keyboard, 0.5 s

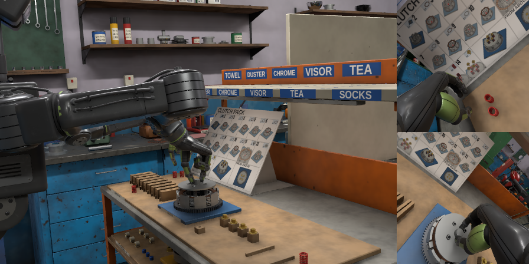R -18 291 1143, 2 100 1, 87 -2 48, 6, tips 15 32 124, 15 61 126, 7 45 63, -10 43 56, -22 41 51. L -88 336 1598, 0 100 -1, -93 0 -38, 28, tips 15 -25 125, 24 -68 125, 6 -68 126, -10 -40 66, -22 -40 59. Base. Camera 398, -1 14 99, 100 5 0

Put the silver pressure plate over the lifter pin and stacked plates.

R> f18 x6 L> x1
